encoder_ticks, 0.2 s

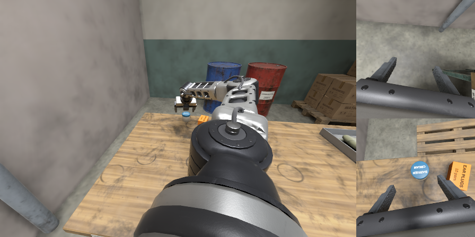R joints 91 102 -107 68 -109 49 47, 264 -801 105, 20 -52 -83, -94 -35 0, 97. L joints 99 67 -90 131 -108 81 66, 426 237 215, 48 0 -88, 0 -100 0, 85. Torso joints 402. Base. Head -72 32. Camera 68 -85 498, 27 -81 -52, -95 -32 0
3086,3212,832,2825,807,2609,2577,97,3176,2806,1019,3537,819,2975,2794,85,402,0,0,2048,1234,2407

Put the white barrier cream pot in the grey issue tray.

3080,3200,821,2788,825,2590,2568,97,3177,2807,1020,3536,820,2975,2793,85,402,0,0,2048,1234,2407
